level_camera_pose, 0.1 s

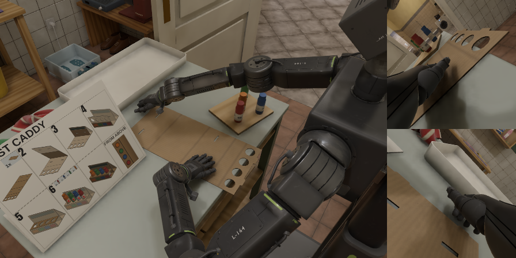R -160 839 884, -7 100 5, -84 -9 53, 0, tips 54 80 67, 19 68 88, 4 71 93, -11 66 89, -26 58 77. L 26 861 589, 11 98 15, -58 19 -79, 24, tips 46 -87 62, 22 -118 85, 4 -129 85, -17 -124 79, -34 -103 71. Base. Camera 838, 1 72 69, 100 -1 0
R460710471493600505416491553000t500500500i500500500m500500500r500500500l500500500 L506715397511598515442519421024t500500500i500500500m500500500r500500500l500500500 B500500500

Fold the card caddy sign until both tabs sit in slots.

R461710470t500501499l500501501 L508716396510598514441517421021i501505505m500500499r500500499l501500499
